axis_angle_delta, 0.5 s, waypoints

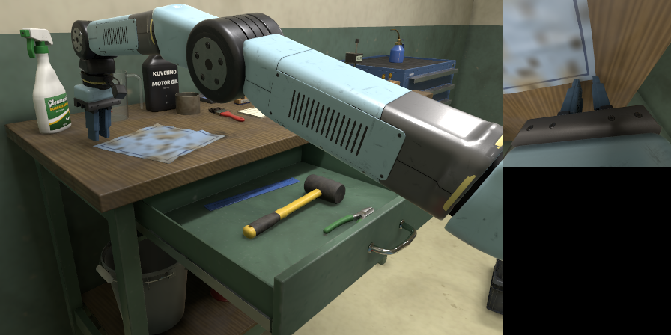R 879 -630 184, 14 -7 -99, 46 89 0, 22. Camera 493 259 457, 1 -93 -37, -100 -1 1

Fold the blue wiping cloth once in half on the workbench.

position: 0.2 -0.1 -1.6; rotation: -0.66 0.74 0.14 0.1
